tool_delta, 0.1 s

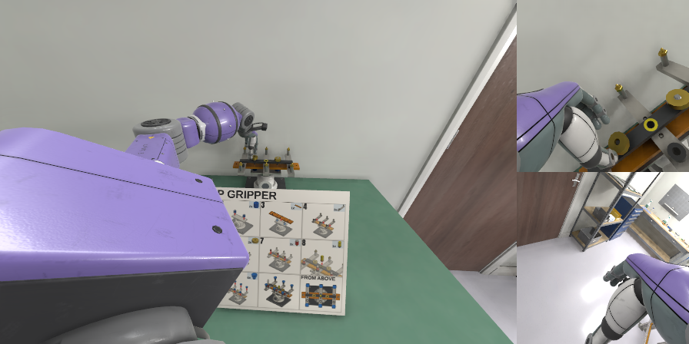R 461 41 -347, 0 100 0, 96 0 29, 96, tips 15 -12 123, 21 106 124, 4 106 125, -13 107 122. L -27 338 713, 0 100 2, -16 2 -99, 39, tips 14 -17 125, 24 -70 125, 6 -71 125, -10 -40 66. Base. Head 63 32. Camera 517, 0 52 85, 100 0 0

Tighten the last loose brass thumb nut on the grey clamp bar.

R501501500t500500500 L500488500501500492484t501491499i500500500m500501500r500500500 B500500500 E499500
